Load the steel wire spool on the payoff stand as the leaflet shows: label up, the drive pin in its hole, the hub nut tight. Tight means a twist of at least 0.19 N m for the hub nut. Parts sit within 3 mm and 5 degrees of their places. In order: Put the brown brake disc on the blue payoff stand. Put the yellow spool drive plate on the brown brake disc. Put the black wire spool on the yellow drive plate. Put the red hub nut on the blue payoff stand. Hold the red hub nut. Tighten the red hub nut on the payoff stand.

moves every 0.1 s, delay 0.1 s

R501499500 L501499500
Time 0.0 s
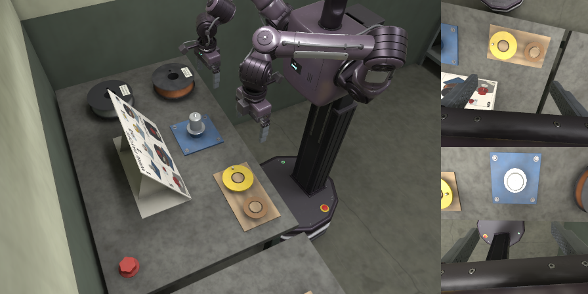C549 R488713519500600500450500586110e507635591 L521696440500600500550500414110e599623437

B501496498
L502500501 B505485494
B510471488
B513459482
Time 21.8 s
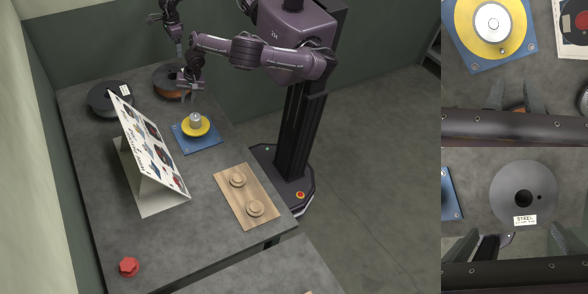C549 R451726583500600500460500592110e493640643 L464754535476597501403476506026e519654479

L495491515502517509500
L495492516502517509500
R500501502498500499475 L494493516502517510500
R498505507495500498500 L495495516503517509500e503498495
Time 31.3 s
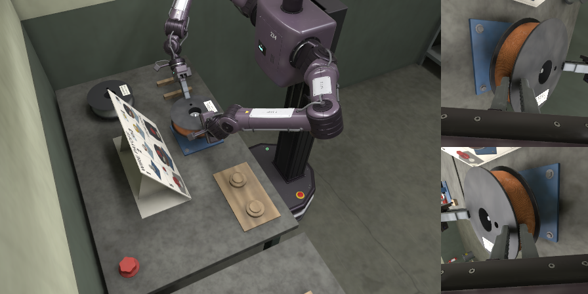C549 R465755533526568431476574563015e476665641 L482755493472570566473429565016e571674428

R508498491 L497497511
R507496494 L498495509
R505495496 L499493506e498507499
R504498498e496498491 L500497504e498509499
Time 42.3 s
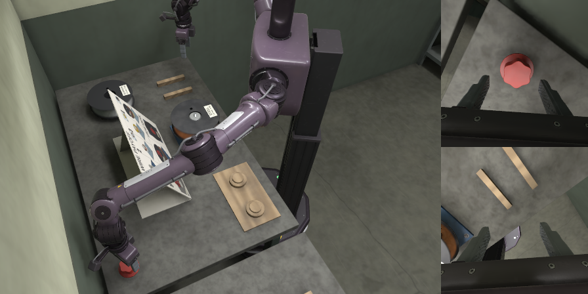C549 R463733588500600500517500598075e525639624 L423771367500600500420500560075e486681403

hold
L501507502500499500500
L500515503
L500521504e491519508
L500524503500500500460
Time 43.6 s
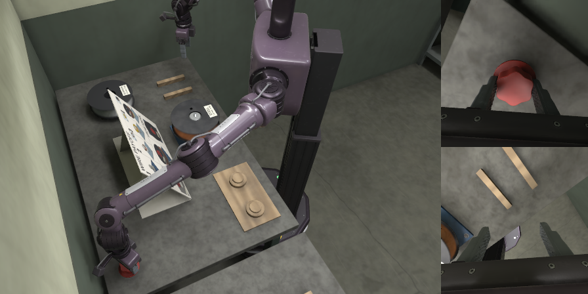C549 R463733588500600500517500598075e525639624 L422784368500600501420500560051e483690406

hold
hold
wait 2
L501489502
L501476504500498500500
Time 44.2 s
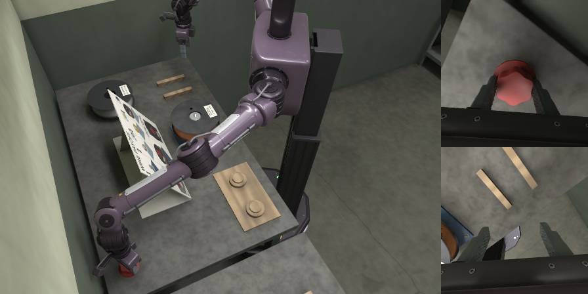C549 R463733588500600500517500598075e525639624 L422781368500600500420500560051e483689406

L499462511500494501500
L498453517499491502500
L496449522499490503500
L495450525499489503500
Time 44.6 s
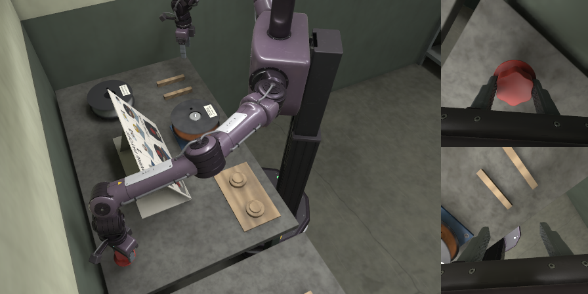C549 R463733588500600500517500598075e525639624 L420761375496600499412498548051e491679399

L495453528499488504500
L494454530498488506500
L494455532498489507500e514483495
L495456534498489508500e510475499
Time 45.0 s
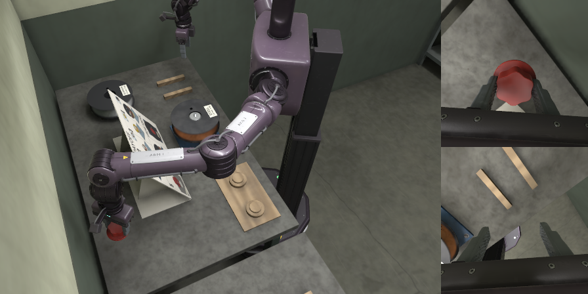C549 R463733588500600500518500598075e525639624 L417744387489599495406491534051e498672395

L496458536498489508500e509475501
L496460538499489508500e504477504
L496462540500489508500e502477506
L498464542500489507500e501477508
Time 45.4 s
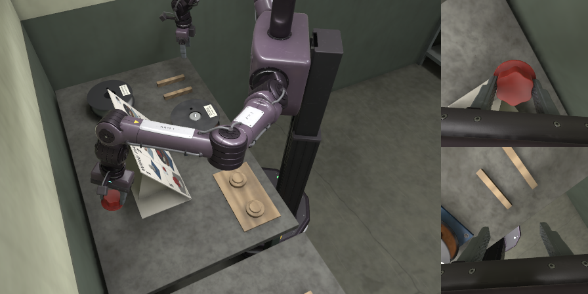C549 R463733589500600500518500598075e525639624 L415726403478597490404480518051e503662396

L500466544500489507500e497476511
L501469546501489506500e495475514
L503472548502489505500e493474517
L505476549503489504500e491475520
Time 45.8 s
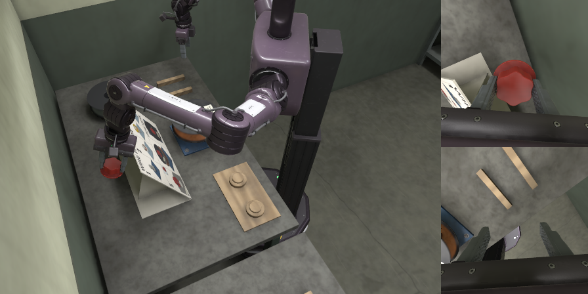C549 R463733588500600500517500598075e525639624 L416713423471595487404471501051e502652401

L507481551503489502500e489476522
L509485552504489501500e487478524
L512491553505489500500e487480524
L515496553505489498500e489479527
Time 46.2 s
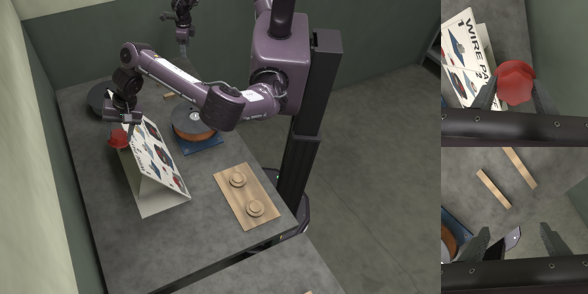C549 R463733589500600500517500598075e525639624 L420706449472595487407470481051e498642410

L518502552505489497500e488481528
L519507552506489496500e490484528
L521513550507489495500e487490525
L523517547506489494500e484498521
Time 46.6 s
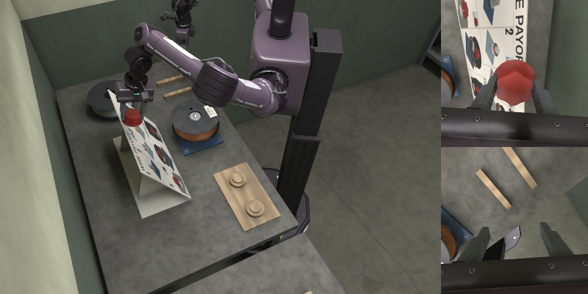C549 R463733589500600500517500598075e525639624 L428710468479597490409477465051e494635422

L524522545506489493500e482502519
L525525543506489493500e485500521
L526528541506489494500e484502519
L526530538505488494500e481509516
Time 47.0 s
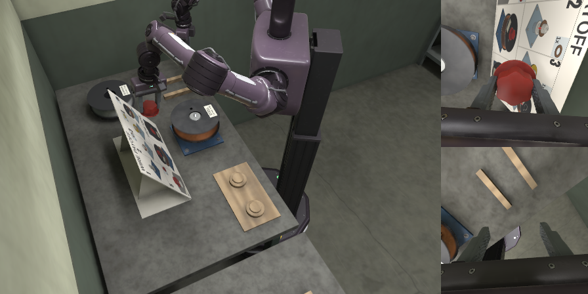C549 R463733589500600500517500598075e525639624 L439721488490599495415489449051e488635430

L526532535504488494500e478514515
L526534534504489495500
L526536532503489497500
L525535528502489498500
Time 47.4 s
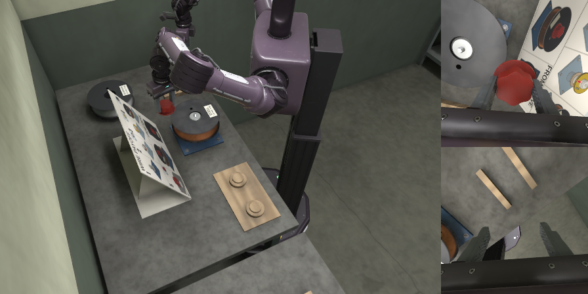C549 R463733589500600500517500598075e525639624 L450736503498600498425497434051e478642438

L520527522502491498500
L515519515502494499500
L508509507501497500500
L503502501
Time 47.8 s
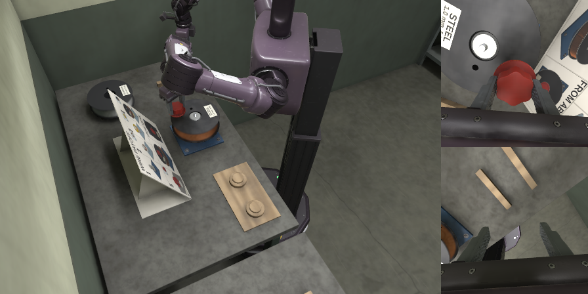C549 R463733589500600500517500598075e525639624 L457745510500600500432500427051e473647443

hold
hold
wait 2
L500499497
hold
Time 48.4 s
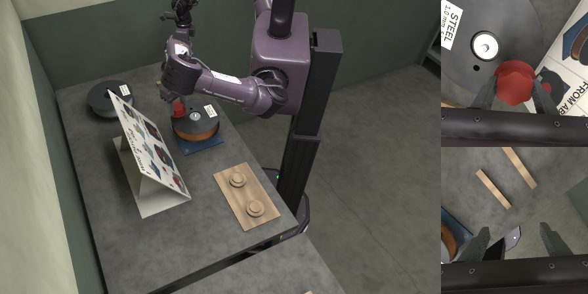C549 R463733589500600500517500598075e525639624 L457745510500600500432500427051e473647442

L500500498
hold
L501499499
hold
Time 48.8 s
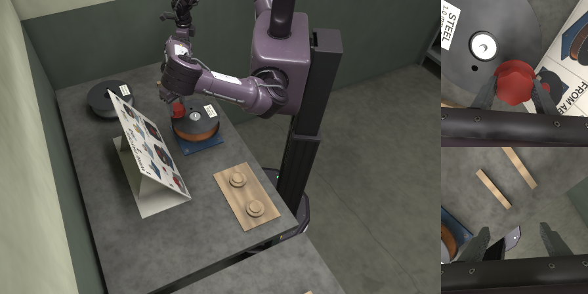C549 R463733589500600500517500598075e525639624 L456745510500600500432500427051e473647442

L507499500500499500500
L515500502500498500500
L526500504500497500500
L536500507500496500500
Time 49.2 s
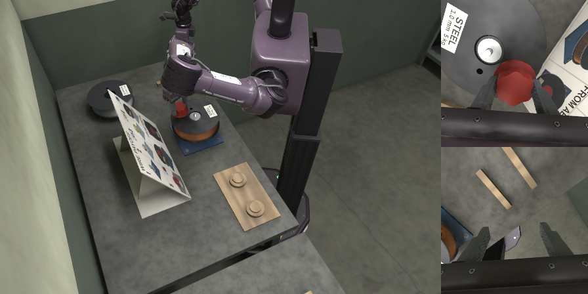C549 R463733589500600500517500598075e525639624 L462746511500600500434500425051e473647442

L534504506500496500500
L526510505
L515512503501499499500
L505511500
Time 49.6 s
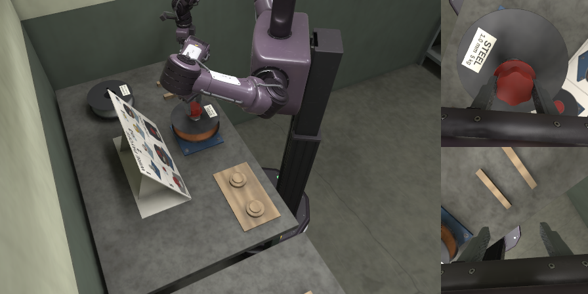C549 R463733589500600500518500598075e525639624 L474749513500600500437500422051e471649445

L501510498e498503504
L501509499
L502505499
L501502499500500500500
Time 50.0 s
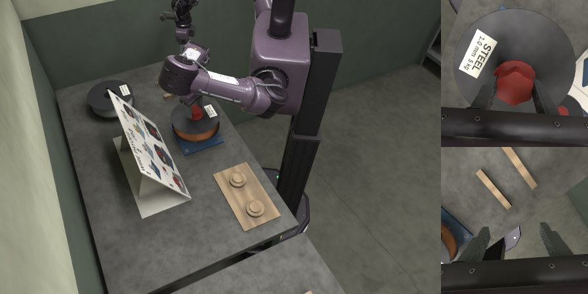C549 R463733589500600500517500598075e525638624 L474753513500600500437500422051e470650446

hold
hold
L501502499500523500500
L501502499500545500500
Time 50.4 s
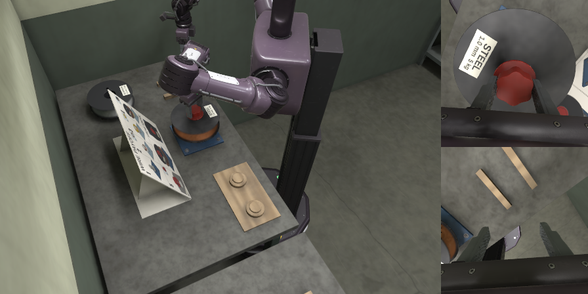C549 R463733589500600500517500598075e525639624 L474753513500600500421500439051e471650446

L501502499500553500500e504491506
L501502499500554500500
L501502499500554500500e505490506
L501502499500554500500
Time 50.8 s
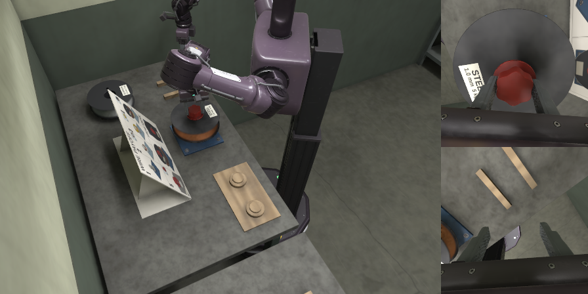C549 R463733589500600500517500598075e525639624 L474753513500600500401500515051e473645448

L501502499500554500500e505490507
L501502499500554500500
L501502499500554500500
L500502499500554500500e506490508
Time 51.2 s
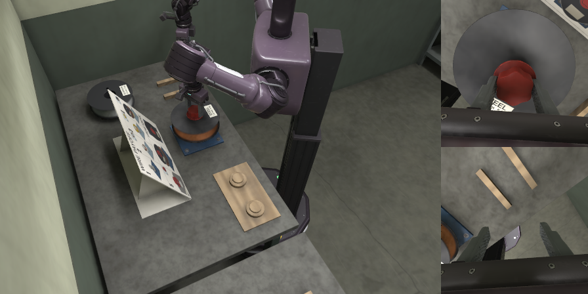C549 R463733589500600500517500598075e525639624 L474753513500600500443500582051e475641450

L500502499500554500500
L500502499500554500500e507490509
L500502499500555500500
L500502499500554500500
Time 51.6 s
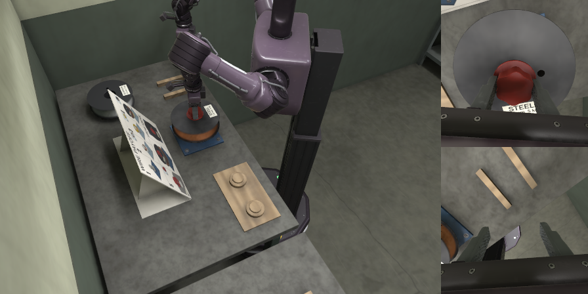C549 R463733589500600500517500598075e525639624 L474753513500600500521500598051e479636454

L500502500500554500500e508490510
L500502500500554500500
L500501500500554500500
L500501500500554500500e508490512
